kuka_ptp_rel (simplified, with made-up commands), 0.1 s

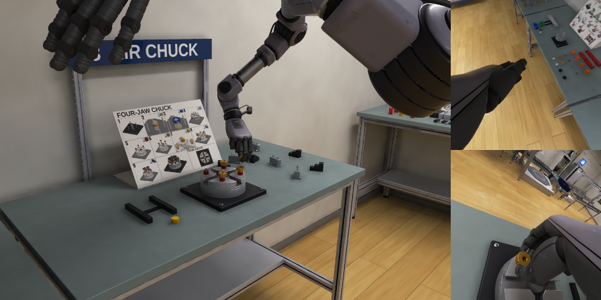R joints -44 51 98 90 -61 -115, 93 -425 977, 0 0 -100, -14 99 0, 20, tips 15 29 124, 22 64 125, 5 62 125, -12 42 56, -27 39 52. L joints 21 46 134 57 -113 81, 447 331 1402, -6 -50 -87, -78 -52 35, 29, tips 55 -104 74, 30 -143 97, 5 -154 102, -20 -144 98, -44 -120 88. Torso joints 768. Base. Camera 452 823 1410, -22 -93 -30, -97 23 1

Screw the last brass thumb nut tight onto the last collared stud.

R: PTP_REL {A1 6.30, A2 -2.99, A3 -0.94, A4 -5.21, A5 -9.19, A6 -2.65}
R: GRIP(4.9)
L: GRIP(29.1)
